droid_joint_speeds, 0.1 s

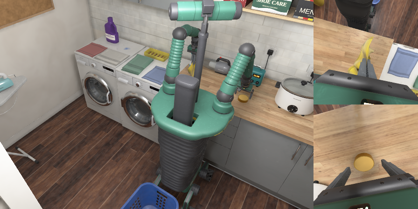R joints 17 20 5 136 38 3 -48, 449 -264 969, 37 -2 -93, 4 100 0, 110. L joints 2 7 3 109 0 64 1, 431 189 1138, 1 0 -100, 0 100 0, 3. Torso joints 701. Base. Camera -1247 -437 2205, 65 38 -66, 51 -86 1

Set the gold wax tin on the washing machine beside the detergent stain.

[0.32, 0.38, 0.33, -0.13, -0.06, -0.27, -0.06, 0.00, 0.00, 0.00, 0.00, 0.00, 0.00, 0.00, 0.00, 0.96, 0.000, 0.000, 0.000, 0.00]
